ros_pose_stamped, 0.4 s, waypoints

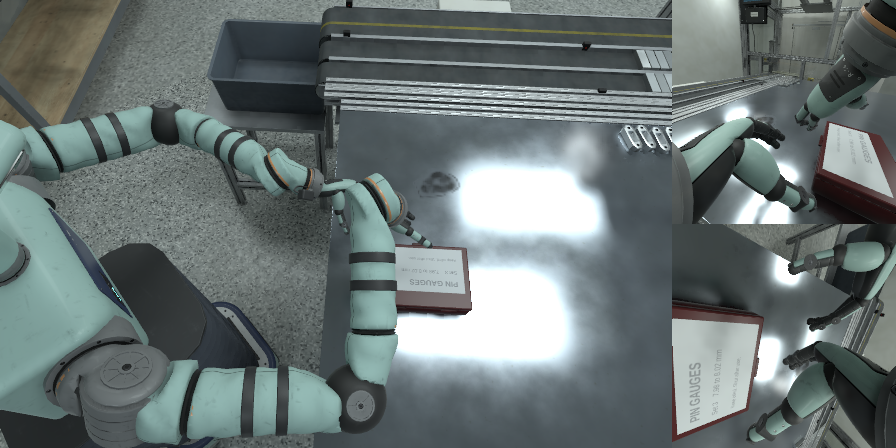R 595 -292 118, 43 -66 -61, 35 75 -56, 81, tips 14 -11 103, 18 86 105, 3 89 106. L 545 -188 91, 0 -77 -64, -100 0 0, 76, tips 12 4 104, 17 -85 105, 3 -82 106. Camera 251 -445 824, 29 34 -89, 75 -66 0
right_pose: {position: {x: 0.5946, y: -0.2921, z: 0.1178}, orientation: {x: 0.092, y: 0.894, z: -0.341, w: 0.276}}
right_gripper: {position: 0.0806}
right_thumb: {thumb_x: 0.0137, thumb_y: -0.0107, thumb_z: 0.1029}
right_index: {index_x: 0.0176, index_y: 0.0857, index_z: 0.1053}
right_middle: {middle_x: 0.0034, middle_y: 0.0893, middle_z: 0.1057}
left_pose: {position: {x: 0.5446, y: -0.1881, z: 0.0910}, orientation: {x: 0.642, y: -0.639, z: 0.300, w: 0.299}}
left_gripper: {position: 0.0755}
left_thumb: {thumb_x: 0.0123, thumb_y: 0.0043, thumb_z: 0.1042}
left_index: {index_x: 0.0174, index_y: -0.0852, index_z: 0.1049}
left_middle: {middle_x: 0.0029, middle_y: -0.0824, middle_z: 0.1055}

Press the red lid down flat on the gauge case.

right_pose: {position: {x: 0.5731, y: -0.2849, z: 0.1417}, orientation: {x: 0.092, y: 0.894, z: -0.342, w: 0.273}}
right_thumb: {thumb_x: 0.0138, thumb_y: -0.0109, thumb_z: 0.1025}
right_index: {index_x: 0.0177, index_y: 0.0890, index_z: 0.1039}
right_middle: {middle_x: 0.0035, middle_y: 0.0895, middle_z: 0.1057}
left_pose: {position: {x: 0.5448, y: -0.1746, z: 0.1087}, orientation: {x: 0.641, y: -0.641, z: 0.298, w: 0.299}}
left_gripper: {position: 0.0806}
left_thumb: {thumb_x: 0.0123, thumb_y: 0.0107, thumb_z: 0.1029}
left_index: {index_x: 0.0174, index_y: -0.0884, index_z: 0.1038}
left_middle: {middle_x: 0.0029, middle_y: -0.0899, middle_z: 0.1050}
